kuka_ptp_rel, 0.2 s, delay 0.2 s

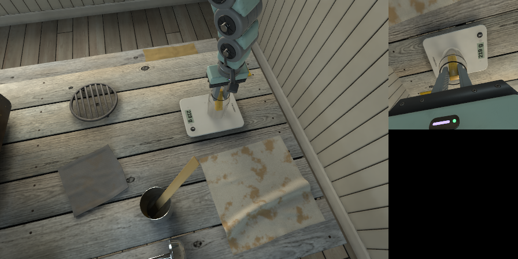R joints 0 28 22 -11 11 -16 -142, 579 -259 122, 0 11 -99, -100 0 0, 24. Torso joints 480. Camera 370 -664 726, 14 44 -89, 97 -24 3

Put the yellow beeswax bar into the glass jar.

GRIP(39.0)
